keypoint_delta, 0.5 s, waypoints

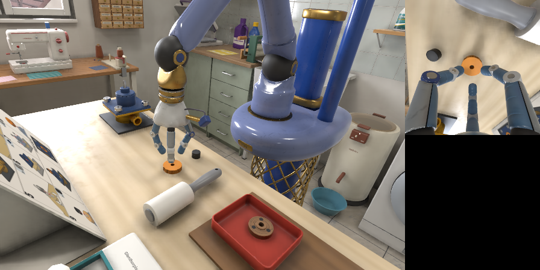R -60 356 547, 0 100 0, -83 0 -56, 37, tips 0 -27 146, 23 13 146, -23 14 147. Base. Camera 410, 3 48 88, 100 -6 0

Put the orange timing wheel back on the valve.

R504537501523501515476501483t500486500i513507500m488507500 B500500500
